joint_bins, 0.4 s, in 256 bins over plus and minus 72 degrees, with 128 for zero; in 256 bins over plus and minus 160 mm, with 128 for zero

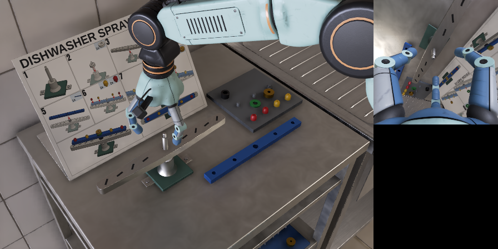R joints -33 34 71 -4 68 22, 494 323 147, 1 1 -100, 97 23 1, 85, tips 0 -50 147, 44 25 147, -44 25 147. Torso joints 280. Camera -117 537 775, 66 -29 -70, -42 -91 -2

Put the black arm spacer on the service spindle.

129 128 128 128 129 127 145 128 133 128 124 125 128 132 125 128 128
